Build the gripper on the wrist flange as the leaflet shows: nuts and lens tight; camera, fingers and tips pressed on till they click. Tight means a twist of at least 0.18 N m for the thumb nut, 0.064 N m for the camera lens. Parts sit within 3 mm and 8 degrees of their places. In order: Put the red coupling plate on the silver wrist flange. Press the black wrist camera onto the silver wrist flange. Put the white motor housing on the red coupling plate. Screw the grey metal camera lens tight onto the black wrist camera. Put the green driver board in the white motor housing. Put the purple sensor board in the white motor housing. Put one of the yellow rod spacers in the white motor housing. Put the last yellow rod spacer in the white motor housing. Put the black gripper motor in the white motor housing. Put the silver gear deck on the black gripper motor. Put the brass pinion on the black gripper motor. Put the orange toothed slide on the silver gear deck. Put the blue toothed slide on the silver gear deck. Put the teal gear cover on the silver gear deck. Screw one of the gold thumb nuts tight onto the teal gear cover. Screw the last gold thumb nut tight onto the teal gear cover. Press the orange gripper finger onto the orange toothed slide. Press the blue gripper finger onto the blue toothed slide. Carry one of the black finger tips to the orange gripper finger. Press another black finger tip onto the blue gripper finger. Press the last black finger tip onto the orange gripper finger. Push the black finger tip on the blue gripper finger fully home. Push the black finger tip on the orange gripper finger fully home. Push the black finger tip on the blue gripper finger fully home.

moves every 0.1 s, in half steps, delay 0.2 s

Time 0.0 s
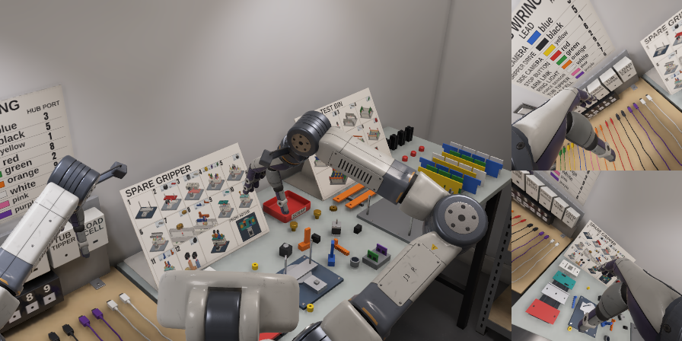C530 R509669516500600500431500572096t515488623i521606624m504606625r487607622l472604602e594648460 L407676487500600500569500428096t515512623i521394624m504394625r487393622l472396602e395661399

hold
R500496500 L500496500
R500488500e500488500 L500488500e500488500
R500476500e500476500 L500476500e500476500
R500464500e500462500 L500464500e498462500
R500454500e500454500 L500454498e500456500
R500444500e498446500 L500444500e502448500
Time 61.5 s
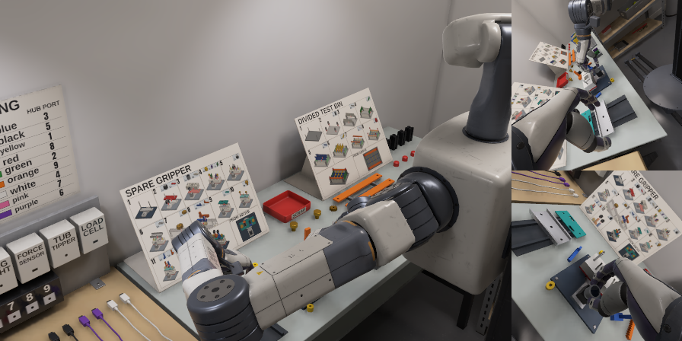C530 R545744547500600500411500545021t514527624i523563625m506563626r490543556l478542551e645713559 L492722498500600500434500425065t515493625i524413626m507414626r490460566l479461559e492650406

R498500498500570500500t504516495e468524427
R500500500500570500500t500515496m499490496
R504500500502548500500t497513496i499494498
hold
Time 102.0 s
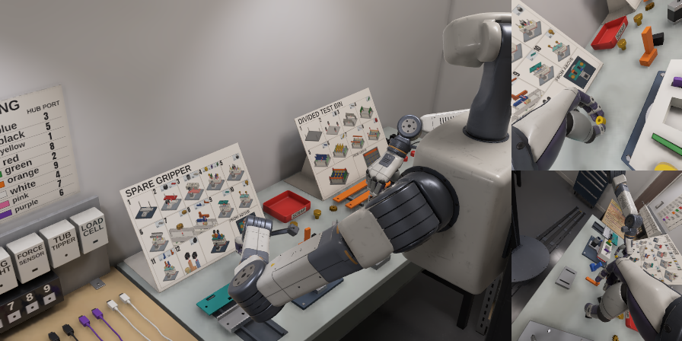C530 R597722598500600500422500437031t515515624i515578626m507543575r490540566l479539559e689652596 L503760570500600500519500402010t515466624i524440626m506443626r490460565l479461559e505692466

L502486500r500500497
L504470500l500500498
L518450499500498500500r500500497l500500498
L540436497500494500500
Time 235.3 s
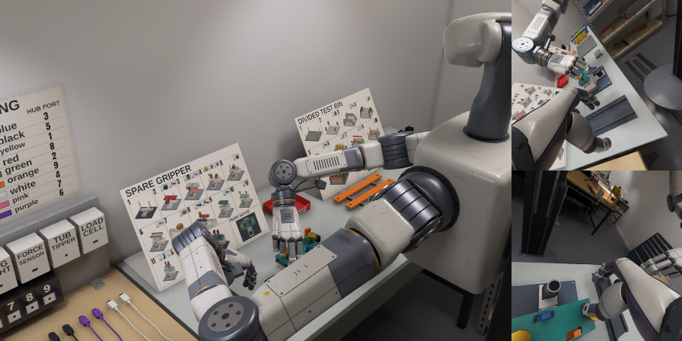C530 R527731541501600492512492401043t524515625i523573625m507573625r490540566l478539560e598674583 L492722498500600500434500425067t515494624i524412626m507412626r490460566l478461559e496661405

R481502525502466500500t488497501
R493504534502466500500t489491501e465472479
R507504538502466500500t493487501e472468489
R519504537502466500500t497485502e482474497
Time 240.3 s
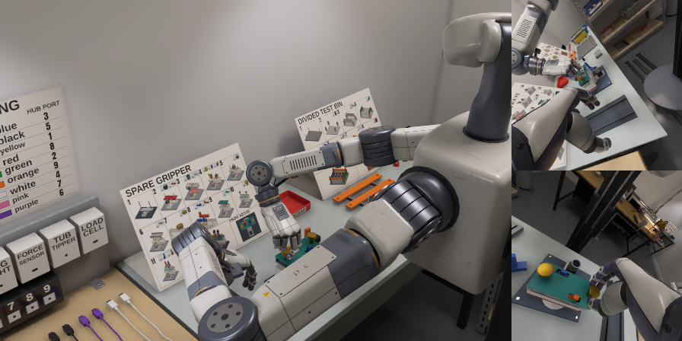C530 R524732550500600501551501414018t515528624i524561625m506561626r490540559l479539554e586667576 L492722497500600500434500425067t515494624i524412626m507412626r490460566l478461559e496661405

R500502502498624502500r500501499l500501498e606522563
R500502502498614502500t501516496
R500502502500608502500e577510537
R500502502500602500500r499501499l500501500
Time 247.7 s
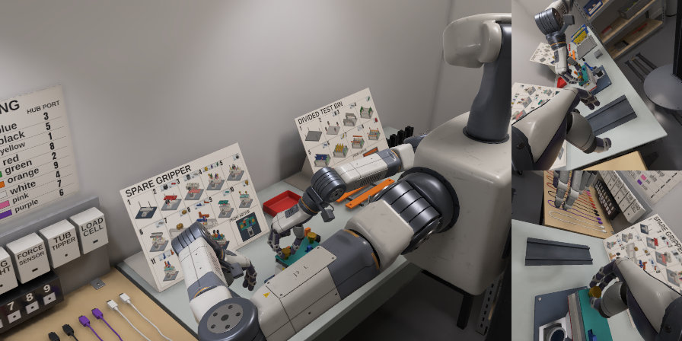C530 R524732549500600500400500494015t511529623i524558625m502561625r490541557l478542552e620679593 L492722497500600500434500425067t515494624i524412626m507412626r490460566l478461559e496661405

hold
R500500504500512500500r499501499
R500500504500522498500
R500500504500530498500e492512488
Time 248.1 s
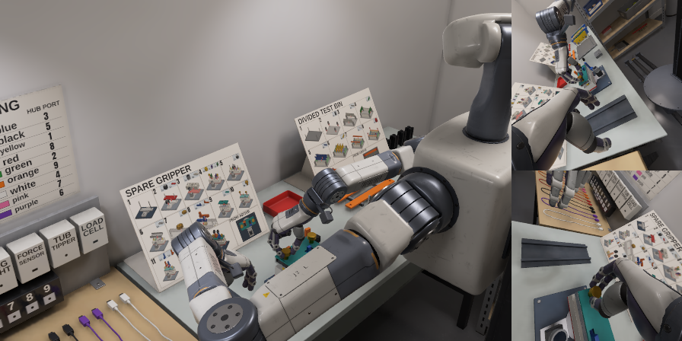C530 R524732549499600500400499498015t511530623i524558625m502561625r490542556l478542551e620680593 L492722497500600500434500425067t515494624i524412626m507412626r490460566l478461559e496661405

R500500504500528498500
R500500504502520500500
Ri497484493m503480489r500501500
hold
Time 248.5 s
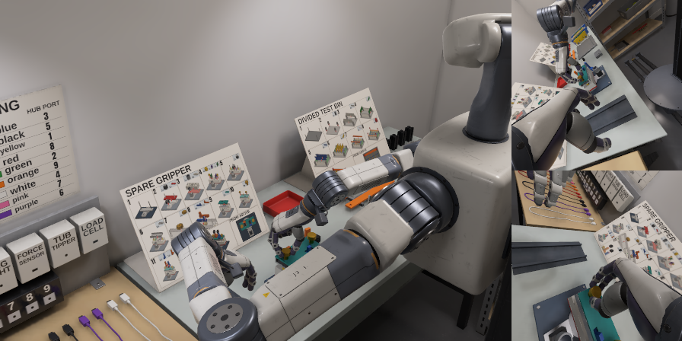C530 R523732549500600499401500513015t511530623i524558625m502561625r490542556l478542551e619682591 L492722497500600500434500425067t515494624i524412626m507412626r490460566l478461559e496661405

hold
Rt506517495i497492497m502489495
Rt499500500i499500500m499500500r500499500
Rt500498500i500502500m499502500
Rt500496500i500504500m499504500
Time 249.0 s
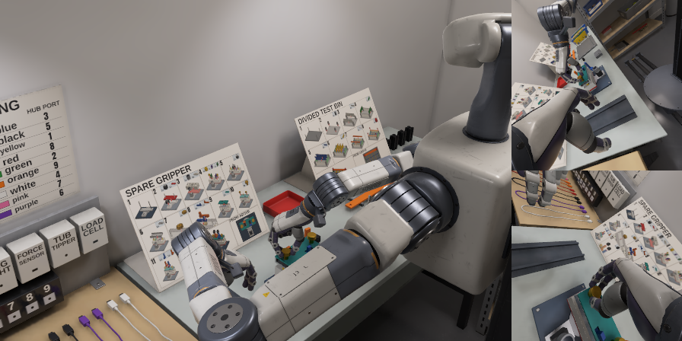C530 R523732549500600500401499517016t511529623i524558625m503561625r490543556l478542551e619683590 L492722497500600500434500425067t515494624i524412626m507412626r490460566l478461559e496661405

Rt502492500i500511500m500509500r500499502l500499501
Rt503493500i500512500m503508500r500499504l501497503
Rt503497501i499510500l501498505
Rt503500501i499504500m503502500r500499507
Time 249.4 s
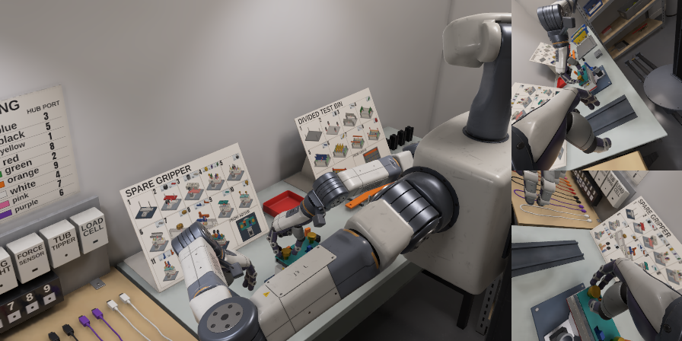C530 R523732550500600500402500518029t511523624i524566625m502568625r490542557l478541551e619683590 L492722497500600500434500425067t515494624i524412626m507412626r490460566l478461559e496661405

Ri499500501m502501500r500499505
Rt501501500i500499500r500499505l500500502
Rm501500500r500500502
Rr500500502l500500502
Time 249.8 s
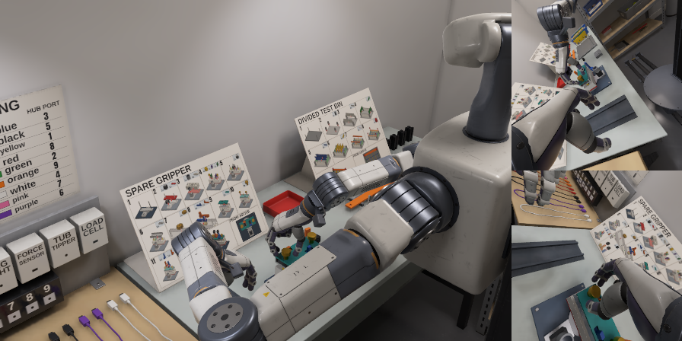C530 R523732550500600500402500517036t514521625i523572626m505572625r490540564l478539556e619683590 L492722497500600500434500425067t515494624i524412626m507412626r490460566l478461559e496661405

Rl501500502
Rt500505500i500496500m500495500l501500502
hold
R500500502m500495500
Rt500504500i500496500m500495500
Rt500504500i500496500m500495500
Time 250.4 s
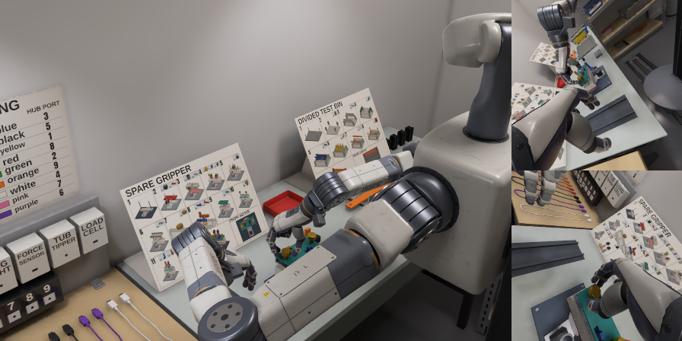C530 R523732550500600500402500517028t515525624i524569625m506568625r490540566l479539559e619683590 L492722497500600500434500425067t515494624i524412626m507412626r490460566l478461559e496661405

R500500500t500499500i500496500m500495500
Rt500499500i500496500m500499500
Ri500496500
Ri500496500
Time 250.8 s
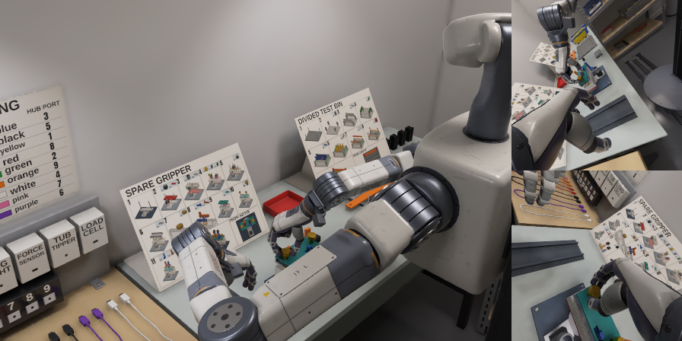C530 R523732550500600500402500517022t515526625i524563625m506563626r490540566l479539559e619683590 L492722497500600500434500425067t515494624i524412626m507412626r490460566l478461559e496661405

Rt501507498i500498499m500496498
Rt502520494i499492497m500490496r500500497l500500498
Rt503530489i498487495m499485493
Rt503528490r500500497l501500497
Rt502524492i498488496m500487495r500500497
Rr500500497l501501498
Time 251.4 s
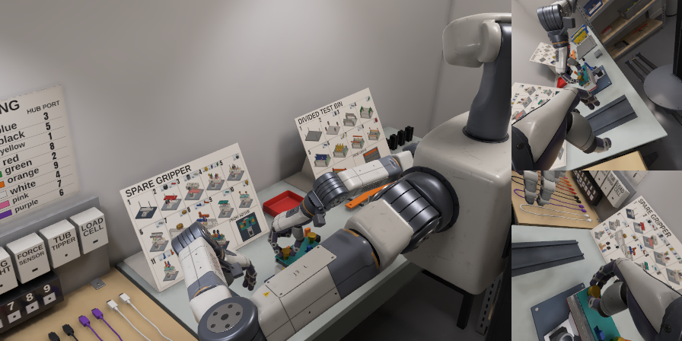C530 R524732550500600500402500517017t515529624i524561625m506562625r490540564l479539557e619683590 L492722497500600500434500425067t515494624i524412626m507412626r490460566l478461559e496661405

Rr500500497l501501498
R500500500500502500500i497489496m499487494r500500497l500500498
R500500500500512500500l500500498
R500500500500522500500r500501497l500500498
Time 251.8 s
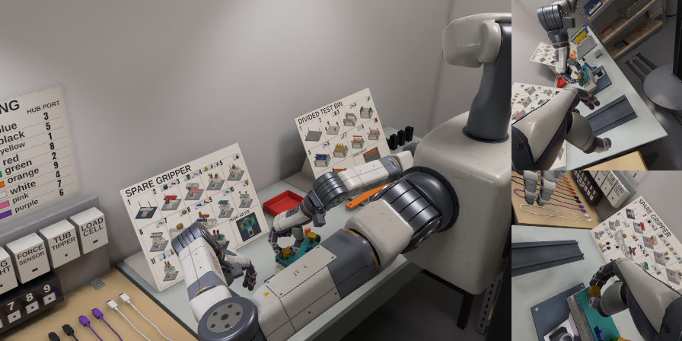C530 R523732550500600500402500517017t515529624i525561625m507562625r490540561l479540555e619683590 L492722497500600500434500425067t515494624i524412626m507412626r490460566l478461559e496661405

R500500500500528500500
R500500502500530500500t504527489i498487495m500485493r500501498l500501498
R500500502500532500500t506531488i498486495m500483492r500501498
R500500502500532500500t507534485i497485494m499481491
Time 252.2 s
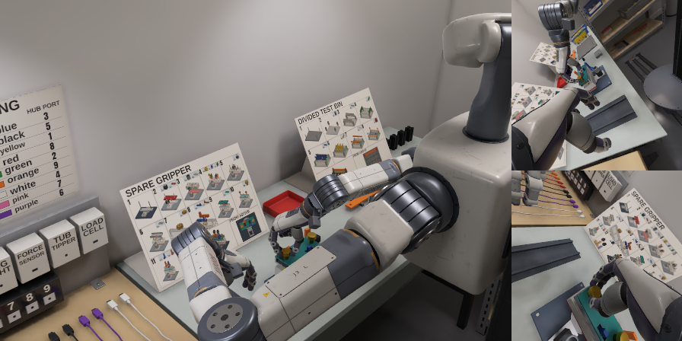C530 R523732550500600500405500530017t513529624i524560625m506562625r490541558l479540552e618685588 L492722497500600500434500425067t515494624i524412626m507412626r490460566l478461559e496661405

R500500502500532500500r499501499l500501499
R502500502500532500500t509534485r499502499e485510483
R502500504500532500500t511534485m499481490
R502500504500530498500
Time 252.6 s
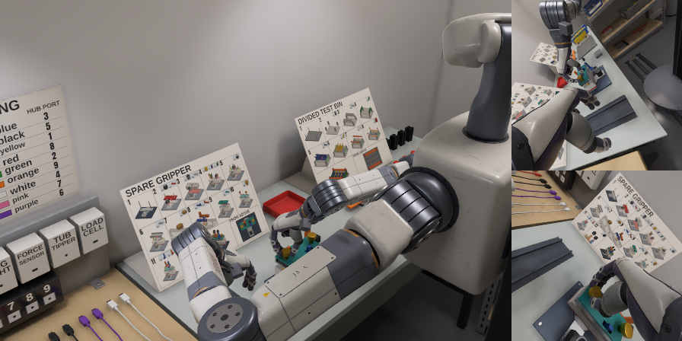C530 R523732550500600500413500549016t510530623i524559624m506563626r490542556l478541551e616688584 L492722497500600500434500425067t515494624i524412626m507412626r490460566l478461559e496661405

R502500504500532498500t514533485m500480490
R502500504502532498500
R502500504502532500500
R502500500500532500500t515534485
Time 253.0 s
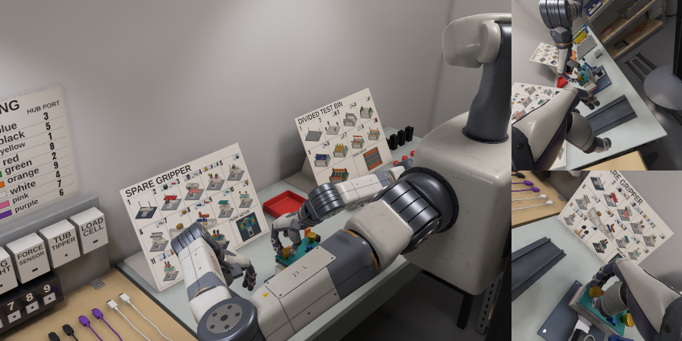C530 R523732550500600500424500565016t508530623i524559624m508563625r490543556l478542551e613691580 L492722497500600500434500425067t515494624i524412626m507412626r490460566l478461559e496661405

R502500500500532500500
R502500500500530498500t518534485m495479489
R502500500500520498500
R502500500500510500500t519534484m494478488
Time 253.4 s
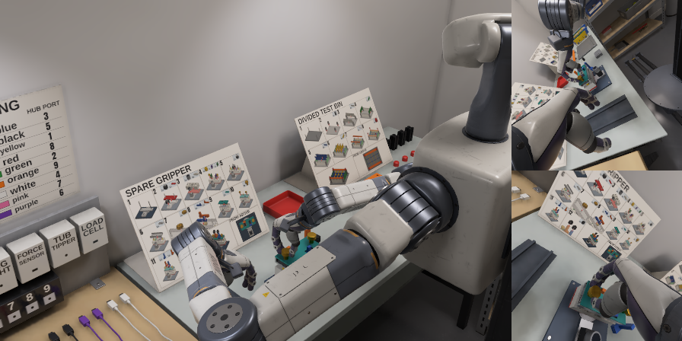C530 R523732550500600500439500579016t508530623i524559624m511563625r490543556l478542551e610693576 L492722497500600500434500425067t515494624i524412626m507412626r490460566l478461559e496661405

Rt520535484
hold
Rt517535484m497479489
Ri497485494m499481491
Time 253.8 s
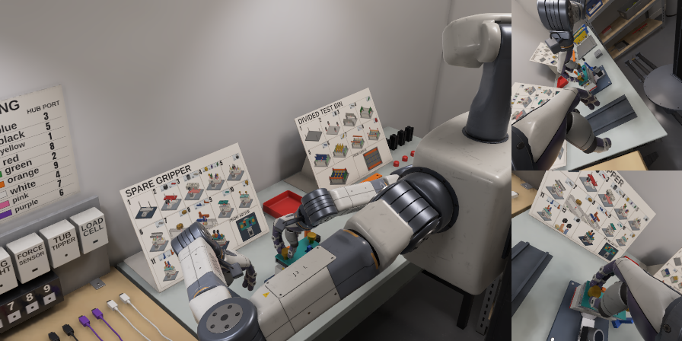C530 R523732550500600500444500583017t512530624i524560625m506563625r490543556l478542551e608694574 L492722497500600500434500425067t515494624i524412626m507412626r490460566l478461559e496661405

R504500502500504498500t501527488i497485494
R508498494498510500500t490511496i498486495m504487495
R508498490498520500500i498485495m501487495e487502484
R506500488500528500500t490510496m500486494e483504477
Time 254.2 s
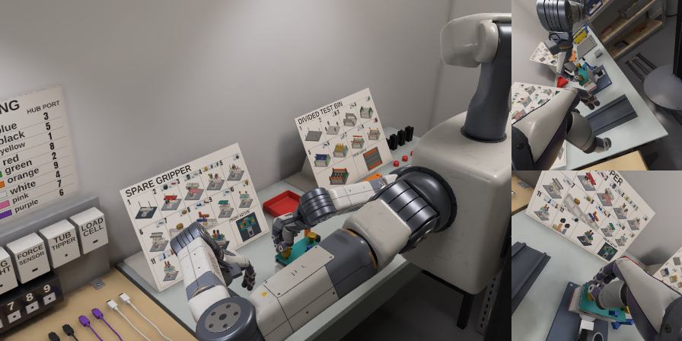C530 R523732552500600500445500584000t530553615i522557624m504555622r490543556l478542551e608694574 L491722498500600500434500425067t515494624i524412626m507412626r490460566l478461559e496661405

R506500490500528498500t490512494i498483493m500484492
R508502490500528498500i498483493
R506502490498528498500t491513493i497482493
R505502484498528500500t490514493m497484492
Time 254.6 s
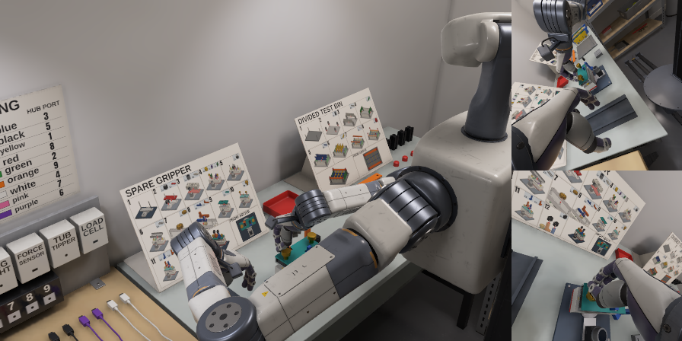C530 R523732552500600501460499592000t530553617i523556625m506555624r490543556l478542551e605694571 L492722498500600500434500425067t515494624i524412626m507412626r490460566l478461559e496661405

R503502482498526500500i497482493
R505502482500516500500m497485492 L500500496500500500500
Rt492513492i501481492m500484492 L502498496
R505502484
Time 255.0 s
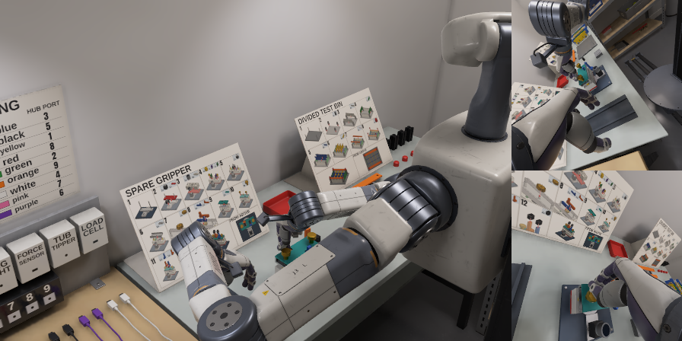C530 R523732552500600500478500598000t528555617i519556625m504553624r490543556l478542551e603695566 L492722498500600500434500425067t515494624i524412626m507412626r490460566l478461559e496661405

Rt491514492
Rt487518491m498484492
Rt491515493i492485494m498488493r500500501l500500501
Rt489500500i494495497m499501497r500500503
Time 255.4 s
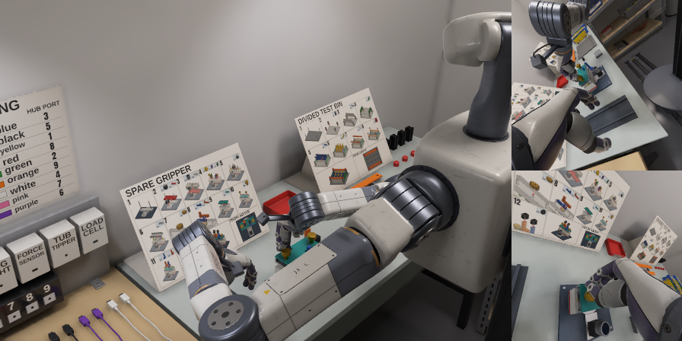C530 R524732553500600501480499598000t534551618i529554625m507551624r490543556l478542551e602696565 L492722498500600500434500425067t515494624i524412626m507412626r490460566l478461559e496661405

R499502482498498500500t486479506i497510500m500515500r500498507l501498505
Rt485470507i498517501m500516501r500498508l501497508
Rt484465508i500514500m500518502
Rt482462507i499509500m500510501r500499503
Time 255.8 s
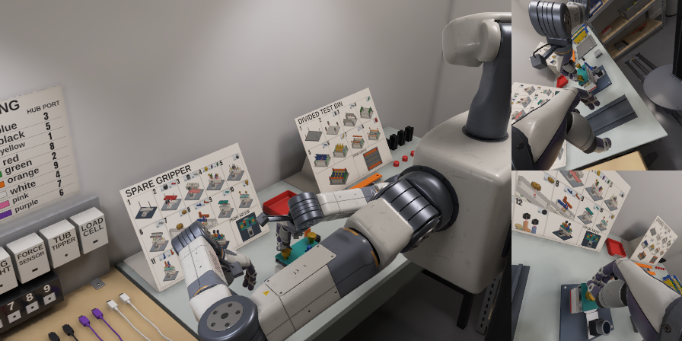C530 R523732552499600501480499598000t531552616i524559625m506560624r490542560l478540554e602696565 L492722498500600500434500425067t515494624i524412626m507412626r490460566l478461559e496661405

Rt480461505m500504500r500500502
Rt489486500
Rt500504500m500499500r500500501
Rt504511501
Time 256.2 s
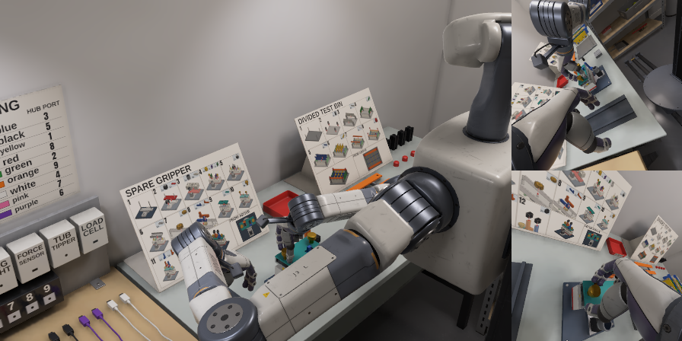C530 R524732550500600500480500598045t512512624i523572625m507572625r490541565l479539559e602696564 L492722497500600500434500425067t515494624i524412626m507412626r490460566l478461559e496661405

hold
Rt503505500
Rt501502500
hold
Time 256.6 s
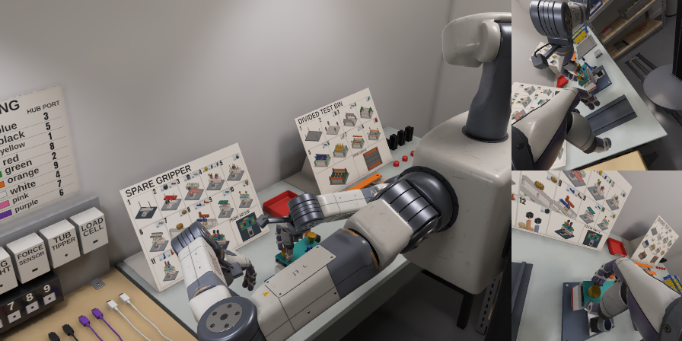C530 R523732550500600500479500598036t514521625i523572625m507572625r490540566l479539559e602696564 L492722497500600500434500425067t515494624i524412626m507412626r490460566l478461559e496661405

hold
hold
R500500500500464500500
R500500500500428500500e540484565
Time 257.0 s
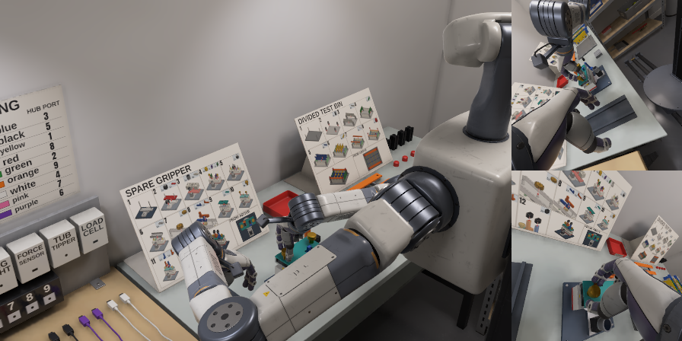C530 R524732550500600500479500598035t515522625i523572625m507572625r490540566l479539559e602696564 L492722497500600500434500425067t515494624i524412626m507412626r490460566l478461559e496661405

R502500502500404500500
R502500502498400500500
R500500500498400500500e556460578
R500500500500406500500
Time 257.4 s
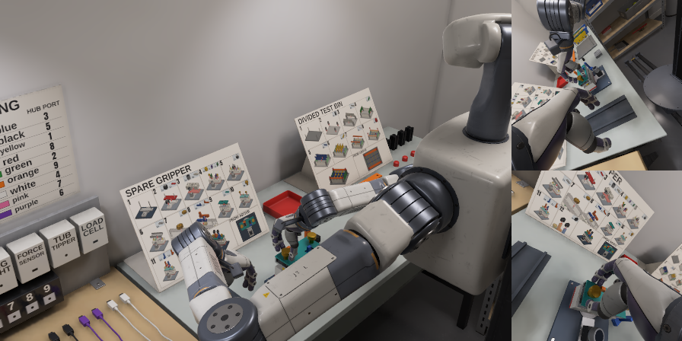C530 R523732550500600501439500579035t515522625i523572625m507572625r490540566l479539559e608694573 L492722497500600500434500425067t515494624i524412626m507412626r490460566l478461559e496661405

R500498498500436500500
hold
hold
hold
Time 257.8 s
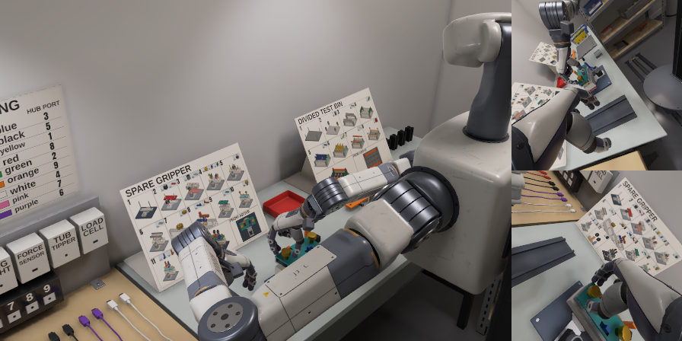C530 R523732550500600501408500539035t515522625i523572625m507572625r490540566l479539559e616687586 L492722497500600500434500425067t515494624i524412626m507412626r490460566l478461559e496661405

Rt500506500i500495500m500495500
hold
Rm500495500
Rt500505500i500495500m500495500
Rt500505500i500495500m500495500
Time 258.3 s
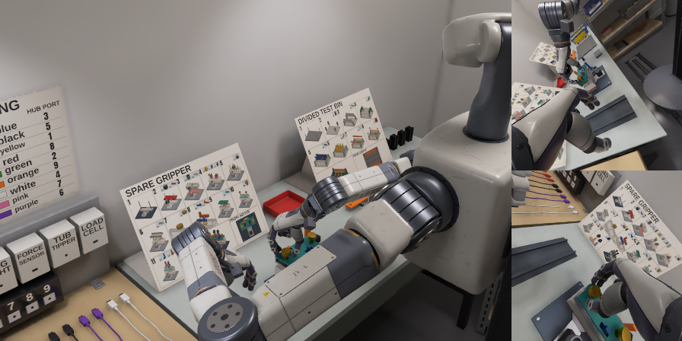C530 R523732550500600500407500538027t515526625i523568625m507568625r490540566l479539559e617686586 L492722497500600500434500425067t515494624i524412626m507412626r490460566l478461559e496661405

Rt500500499i500495500m500495500
Ri500495500m500500499
Rt501509498i500497499m500496498
Rt502524493i499491497m499490496r500500497l500501498
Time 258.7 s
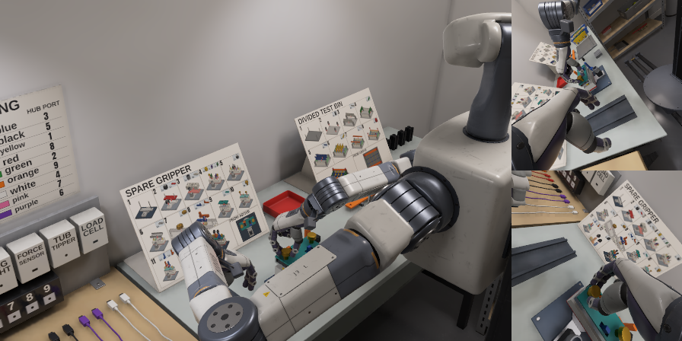C530 R523732550500600500408500538021t515527625i523563626m507564626r490540566l479539559e617686586 L492722497500600500434500425067t515494624i524412626m507412626r490460566l478461559e496661405

Rt504535487i498487495m499485494l501500497
Rt503528490i498489496m499488495r500500497l501501497
Rr500500497l501501497
Ri498488496m499487495
Rr500500497l500500498
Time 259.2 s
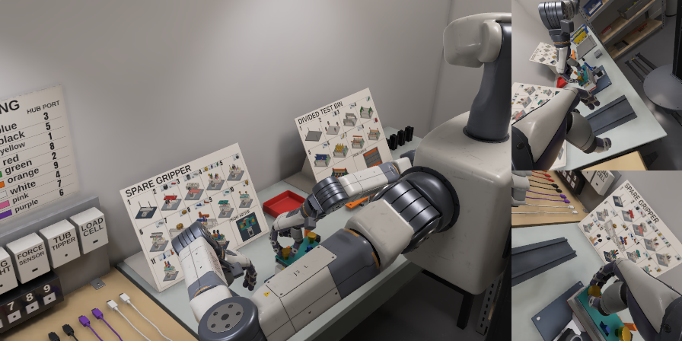C530 R524732550500600500407500538017t515530624i524562625m506563625r490540563l479539556e617686586 L492722497500600500434500425067t515494624i524412626m507412626r490460566l478461559e496661405

Rt503530488i498486495m500485494r500501497l500500498
R500502502500510500500l500500498
R500502502500522500500t503531487r500501497l500501498
R500502502500530500500m499485493l500501498
R500502502500530500500t505534485i497484494m498483492r500501498
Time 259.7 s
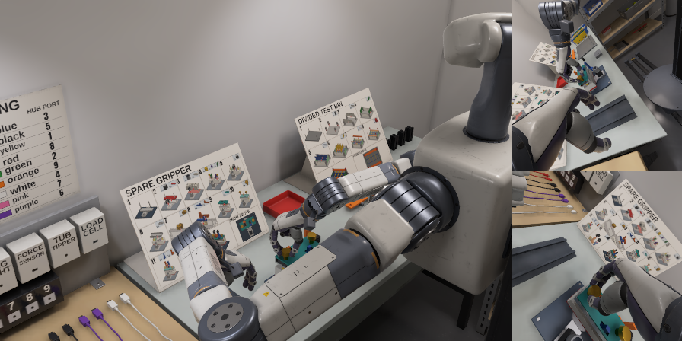C530 R524732550500600500409500541017t515530624i524562625m507563625r490541559l479540553e617687586 L492722497500600500434500425067t515494624i524412626m507412626r490460566l478461559e496661405

R500502502500530500500t506536483i497484493m498482491l500501499
R500502502500532500500r500501499
R500500504500532500500t508535484e481510479
R500500504500532500500
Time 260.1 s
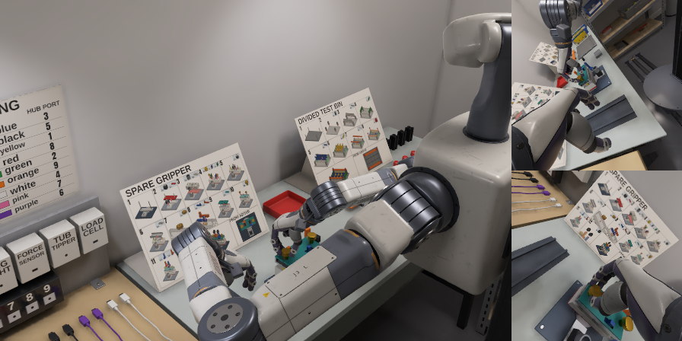C530 R524732550500600500419500558016t511531624i524561625m505563625r490542557l478541551e615690582 L492722497500600500434500425067t515494624i524412626m507412626r490460566l478461559e496661405

R500500504500532500500t511535484
R500500504500532500500
R502500504500532500500t514535484m500481491
R502500504502532498500
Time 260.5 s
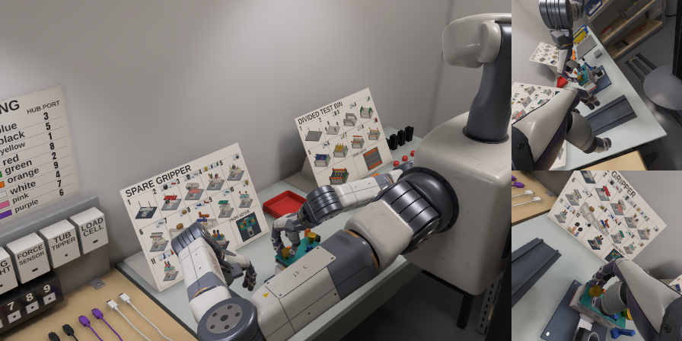C530 R523732550500600500432500573015t508532624i525560624m505564625r490543556l478542551e611692578 L492722497500600500434500425067t515494624i524412626m507412626r490460566l478461559e496661405

R502500504502532498500
R500500504500532500500t516535484i496485494
R502500504500532500500e481504479
R502500504500530500500t518535484
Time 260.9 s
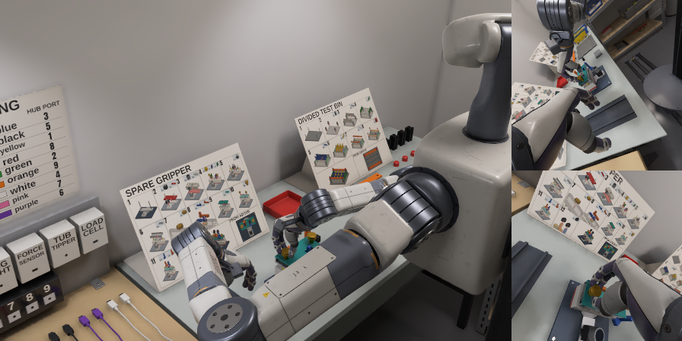C530 R523732550500600500447500585015t508532623i525560624m505564625r490543556l478542551e608694573 L492722497500600500434500425067t515494624i524412626m507412626r490460566l478461559e496661405

R502500504500522498500
Rt519535483i495485493
hold
Rt520535483m500480490
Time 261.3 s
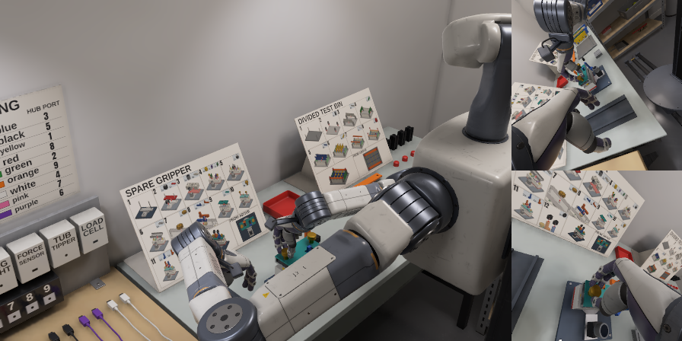C530 R523732550500600500461500592015t508532623i525559624m505564625r490543556l478542551e605695569 L492722497500600500434500425067t515494624i524412626m507412626r490460566l478461559e496661405

hold
Rt511519494i498492497m500490496
Rt499500500i500499500m499500500
Rt498498500i501501500m499503500
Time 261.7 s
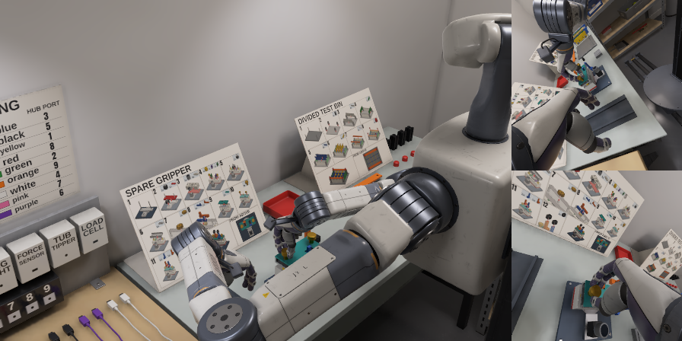C530 R523732550500600500462500592016t510531624i524561624m506563625r490543556l478542551e604695569 L492722497500600500434500425067t515494624i524412626m507412626r490460566l478461559e496661405

Rt498497499i500503499m500505500
Rt501491499i500509500m500510500r500499502l500499501
Rt505491500i500510500m501506500r500499504l500500503
Rt506494501i499507501m501503500l500499503
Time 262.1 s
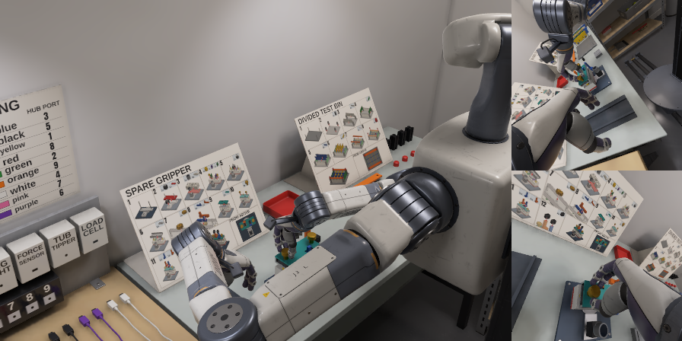C530 R524732550500600500463500593023t508528624i525564624m505567625r490543556l478542551e604695569 L492722497500600500434500425067t515494624i524412626m507412626r490460566l478461559e496661405

Rt505499501i499502501r500499507l501498506
Rr500499505
Rr500499505l500500503
Rt501501500l500500502
